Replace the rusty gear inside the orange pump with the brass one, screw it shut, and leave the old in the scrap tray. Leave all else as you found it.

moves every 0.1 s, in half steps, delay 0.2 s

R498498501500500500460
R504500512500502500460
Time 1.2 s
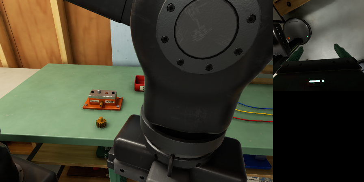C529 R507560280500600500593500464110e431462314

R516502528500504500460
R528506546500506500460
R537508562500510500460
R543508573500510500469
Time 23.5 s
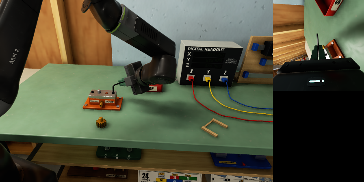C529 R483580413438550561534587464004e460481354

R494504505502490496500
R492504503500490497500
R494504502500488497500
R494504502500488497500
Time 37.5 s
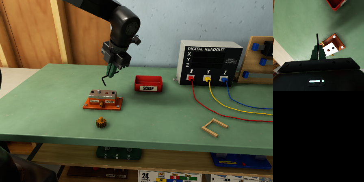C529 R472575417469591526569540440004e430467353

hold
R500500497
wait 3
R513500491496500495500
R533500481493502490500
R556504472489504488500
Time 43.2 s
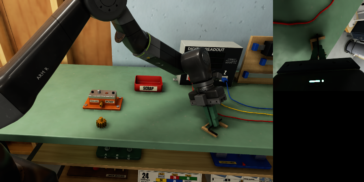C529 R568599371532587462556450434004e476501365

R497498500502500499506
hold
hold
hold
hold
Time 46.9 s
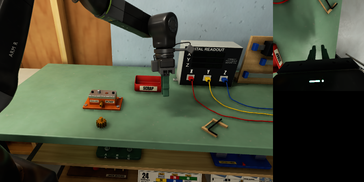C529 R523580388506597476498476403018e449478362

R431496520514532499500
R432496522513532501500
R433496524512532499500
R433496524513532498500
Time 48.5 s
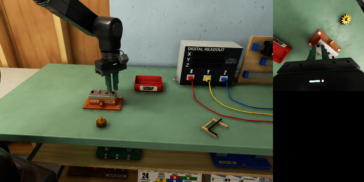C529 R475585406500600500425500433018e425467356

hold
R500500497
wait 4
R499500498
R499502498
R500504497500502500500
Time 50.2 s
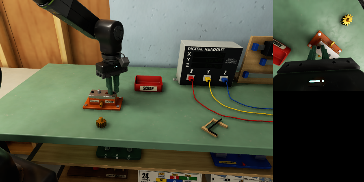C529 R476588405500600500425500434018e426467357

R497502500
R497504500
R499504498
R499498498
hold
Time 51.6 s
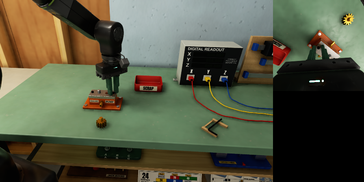C529 R476588405500600501425500434018e426467357

hold
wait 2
R499500498500500500497
hold
R499498498500500500497
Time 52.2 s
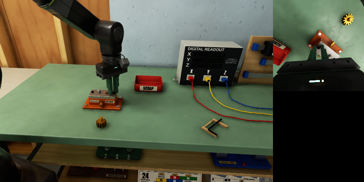C529 R476588405500600501425500434015e426467357

hold
R499498498500500500497
hold
hold
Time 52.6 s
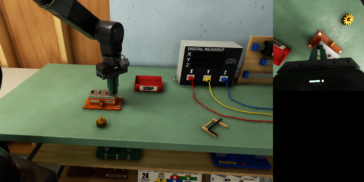C529 R476588405499600501425500434009e426468357

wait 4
R499498498500490500500
R499498498502474499500
R499498498502464499500
R499498498500460500500
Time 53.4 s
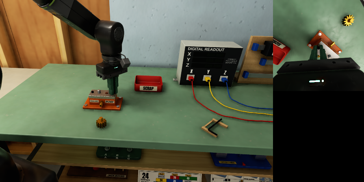C529 R476588405499600501429500430008e426468357

R499498498500460500500
R499498498500460500500
R499498498500460500500
R499498498499458498500
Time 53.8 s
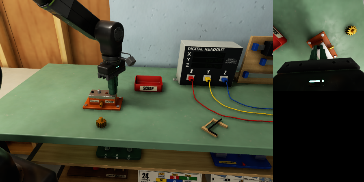C529 R476588405499600501453501412008e426468357

R499498498499458498500
R499498498500460500500
R499498498500460500500
R499498498502460499500
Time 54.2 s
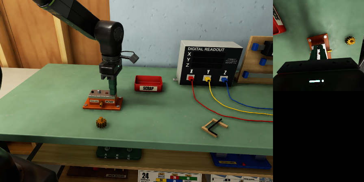C529 R476588405499600500483500401008e426468358

R499498498502460499500
R499498498500464500500
R499498498500478500500
R499498498500492500500
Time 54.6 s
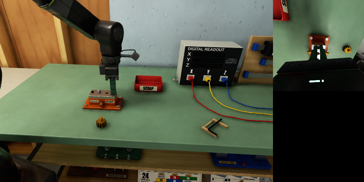C529 R476588405500600501513501401008e426467357

hold
hold
R499498498500474500500
R499498498500428500500
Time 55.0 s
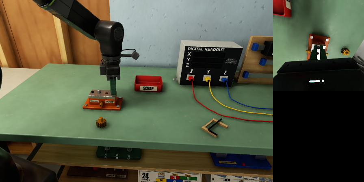C529 R476588405499600501520501402008e426468357

R499498498502396499500
R499498498500384497500
R499498498499384498500
R499498498499384498500
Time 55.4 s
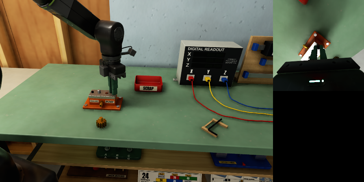C529 R476588405499600501570501429008e426468357

R499498498500384500500
R499498498500384500500
R499498498502384499500
R499498498502382499500
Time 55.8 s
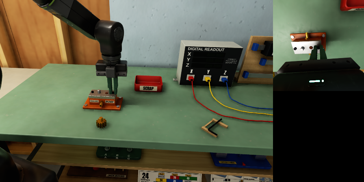C529 R476588405500600500600500509008e426468357

R499498498500382497500
R499498498500384497500
R499498498499384498500
R499498498500384500500
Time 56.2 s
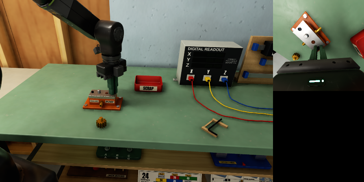C529 R477588405500600500556499583008e426467357

R499498498502384499500
R499498498502410499500
R499498498500456500500
hold
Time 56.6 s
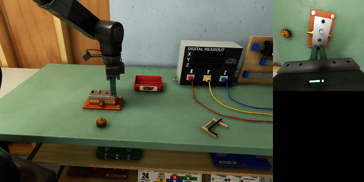C529 R477588405500600501474499596008e426467357

hold
R499496498500500500500
R499494498
hold
hold
R499498498500500500507
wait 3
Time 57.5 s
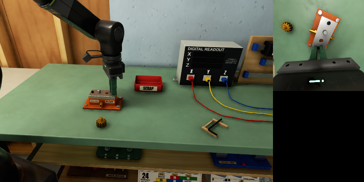C529 R476588405500600501463499593008e426468357

hold
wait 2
R499500498500522500500
R499500498500570500500
R499500498500606500500
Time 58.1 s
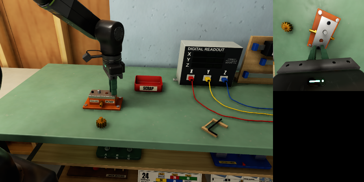C529 R477588405500600501463499593015e426468357

R497498500500616500500
R497498500500618500500
R499498498501618502500
R499500498501618502500
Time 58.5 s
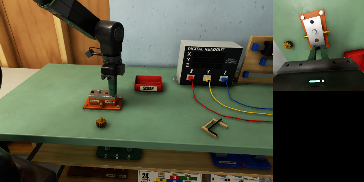C529 R477588405500600501530500595015e426468357

R499500498500618500500
R500498500498618501500
R500498500501618502500
R500500497500618500500
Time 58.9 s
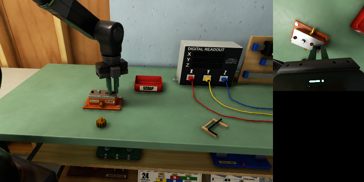C529 R476588405500600501593500536015e426467357

R499498498500618500500
R499498498501618502500
R499500498501618502500
R499500498498596501500
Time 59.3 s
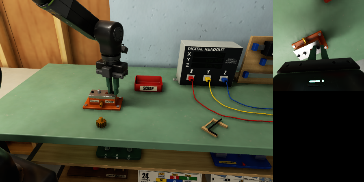C529 R476588405500600501586500450015e426467357

R497498500500548500500
hold
R499498498500502500500
hold
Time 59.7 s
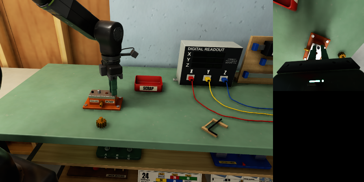C529 R476588405500600501538501407015e426467357

R500500500
hold
hold
R499498498500500500497
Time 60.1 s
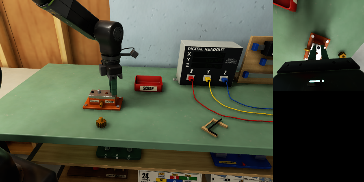C529 R476588405500600501537500407015e426467357

hold
hold
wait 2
R499500498500500500497
hold
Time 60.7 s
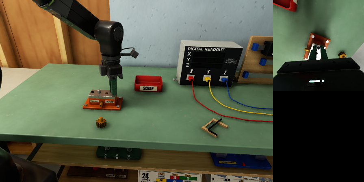C529 R476588405500600500537500407012e426467357

R499500498500500500497
hold
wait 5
R497498500502478499500
R497498500502434499500
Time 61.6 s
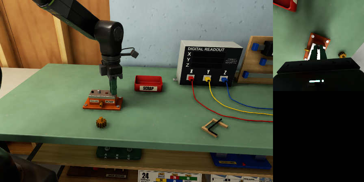C529 R476588405500600500537500407008e426468357

R497498500500402500500
R497498500500392500500
R499498498500390500500
R499498498500390500500
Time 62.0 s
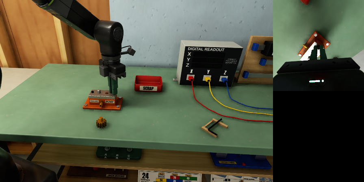C529 R476588405500600501572501431008e426467357

R499498498500390497500
R499498498500390497500
R499498498500390500500
R499498498500390500500
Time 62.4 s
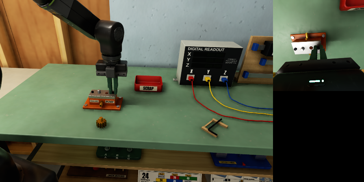C529 R476588405500600501600500507008e426467357

R499498498502388499500
R499498498500388497500
R499498498500390497500
R499498498500390500500
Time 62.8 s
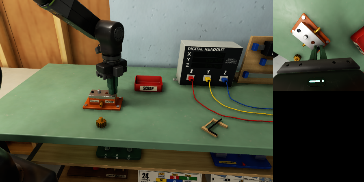C529 R476588405499600501561500579008e426468357

R499498498500390500500
R499498498502412499500
R499498498502454499500
hold
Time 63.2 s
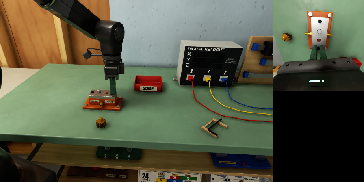C529 R476588405499600500482500598008e427468358

hold
R499498498500500500500
R499496498
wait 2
R499498498500500500507
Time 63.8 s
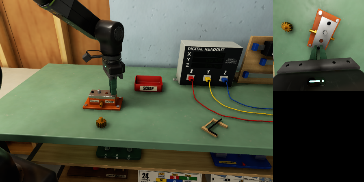C529 R476588405499600500462499593008e426468357

hold
hold
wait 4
R499500498500518500500
R499500498500564500500
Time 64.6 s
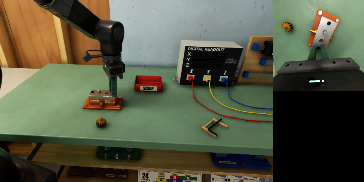C529 R476588405499600500462499593015e426468357

R499500498500602500500
R499498498500616500500
R499498498500618500500
R500498500501618502500
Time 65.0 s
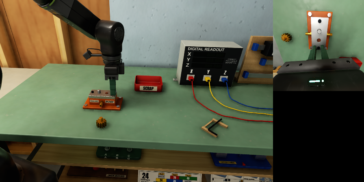C529 R477588405499600501505500600015e427468357

R498498501501618502500
R500498500500618500500
R499500498498618501500
R499500498501618502500
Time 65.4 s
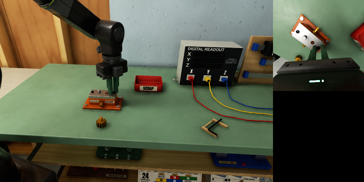C529 R477588405499600501581500559015e426467357

R499500498500618500500
R499498498500618500500
R500498500501618502500
R500498500501620502500
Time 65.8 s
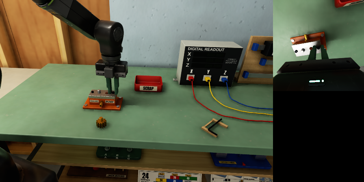C529 R476588405500600501596500473015e426467357

R499500498498600501500
R498500497500554500500
hold
R499498498
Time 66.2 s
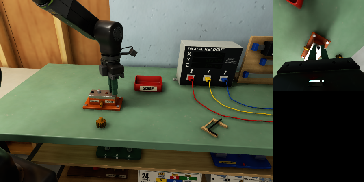C529 R476588405500600501544500410015e426467357

hold
hold
R497498500500500500497
hold
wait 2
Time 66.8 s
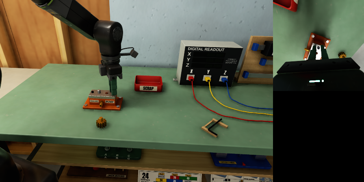C529 R476588405501600501537501407015e426467357

R499500498500500500497
hold
R500500500500500500497
hold
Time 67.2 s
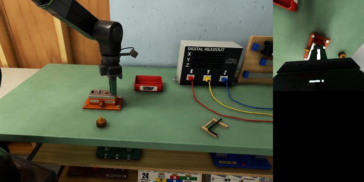C529 R476588405501600501538501407009e426467357

hold
R499498498
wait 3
R499498498500482500500
R499498498500440500500
R499498498500404500500
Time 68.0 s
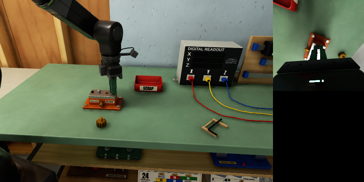C529 R476588405501600501538501407008e426467357

R499498498502392499500
R499498498502390499500
R499498498499390498500
R499498498499390498500
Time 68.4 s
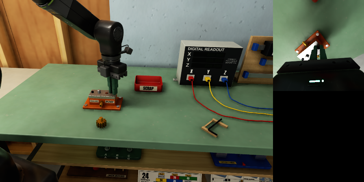C529 R476588405500600501584501446008e426467357

R499498498502390499500
R499498498502390499500
R499498498499390498500
R499498498499390498500
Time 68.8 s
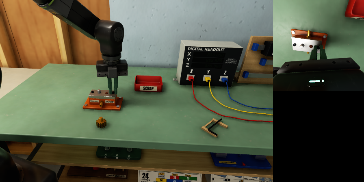C529 R477588405499600501597500526008e426467357

R499498498502388499500
R499498498502388499500
R499498498500390497500
R499498498500390497500
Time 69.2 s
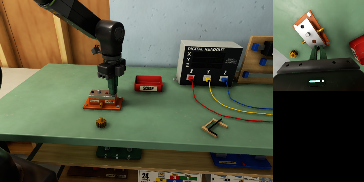C529 R477588405499600501545500589008e427468357

R499498498500408500500
R499498498500450500500
hold
hold
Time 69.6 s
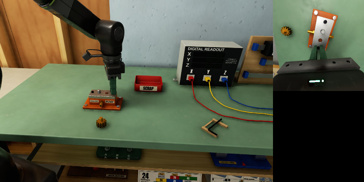C529 R477588405499600500468500595008e427468358

R499498498500500500500
R497496500
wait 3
R499494498
hold
R499498498
hold
hold
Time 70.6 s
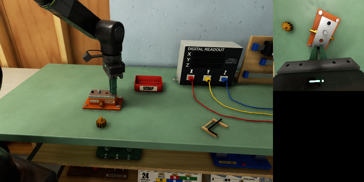C529 R477588405499600500462500592008e426468357

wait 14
R499498498500500500507
hold
hold
hold
hold
hold
hold
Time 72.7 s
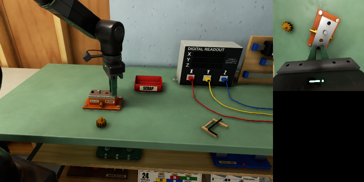C529 R477588405499600500462500593015e427468358

R499500498500522500500
R499500498500570500500
R497500500500606500500
R497498500500616500500
R499498498500618500500
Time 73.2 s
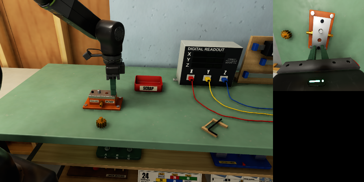C529 R477588405499600500496500600015e427468358

R499498498501618502500
R499498498501618502500
R499498498500618500500
R500500500498618501500
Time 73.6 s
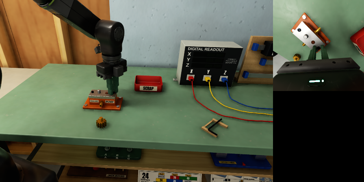C529 R477588405499600501575500566015e426467357

R500500500501618502500
R500500500500618500500
R499498498500618500500
R499498498501618502500
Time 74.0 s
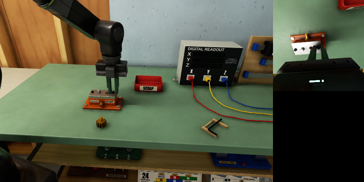C529 R476588405500600502598500482015e426467357

R499498498501618502500
R499500498498596501500
R497500500500548500500
hold
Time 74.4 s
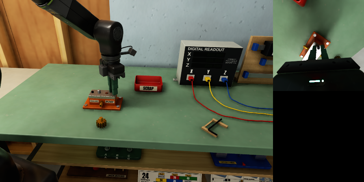C529 R476588405501600501549501413015e426467357

R498498497500502500500
hold
hold
R500498500500498500497
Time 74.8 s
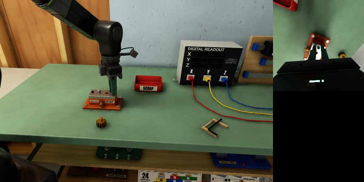C529 R476588405501600501538501407015e426467357

hold
hold
R499498498500500500497
R499498498500500500497
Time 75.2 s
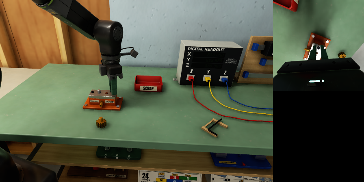C529 R476588405500600501538501408012e426467357

R499500498502500499497
hold
hold
hold
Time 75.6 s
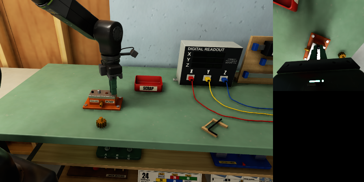C529 R476588405501600501538501408008e426467357

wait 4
R499500498500478500500
R499498498500434500500
R499498498500400500500
R499498498500388500500
R499498498499386498500
